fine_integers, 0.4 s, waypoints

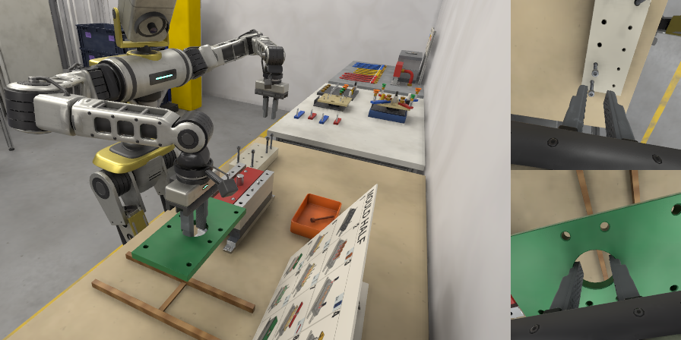R 503 -363 1013, 0 -1 -100, 6 -100 1, 35. L 352 283 1046, 0 0 -100, -100 -3 0, 22. Base. Camera 832 -778 1436, -39 79 -47, 88 47 6
50298,-36278,101344,31318,928,-44,3469,35161,28280,104556,-22507,21863,50,2244,0,0,0

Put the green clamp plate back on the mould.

48471,-26779,101900,31380,931,17,4433,35082,28279,104564,-22513,21877,89,2244,-9,5,1
